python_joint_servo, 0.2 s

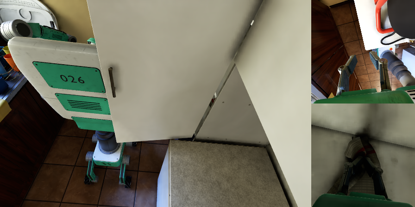R joints 146 59 -62 49 -19 -16 -145, 188 -1106 906, 0 -80 -60, -100 0 0, 4. L joints 168 16 13 121 -23 -53 24, 390 276 960, 0 0 -100, 0 -100 0, 36. Torso joints 166. Base. Camera -664 -347 1816, 65 -2 -76, 6 -99 8
right.servo_j([2.543, 1.029, -1.085, 0.860, -0.330, -0.275, -2.539])
right.gripper.move(0.004)
left.servo_j([2.938, 0.285, 0.219, 2.109, -0.399, -0.925, 0.412])
left.gripper.move(0.036)
torso.move(0.166)
base.move(0.000, 0.000, 0.000)

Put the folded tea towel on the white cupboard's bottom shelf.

right.servo_j([2.565, 1.033, -1.100, 0.868, -0.334, -0.269, -2.549])
right.gripper.move(0.025)
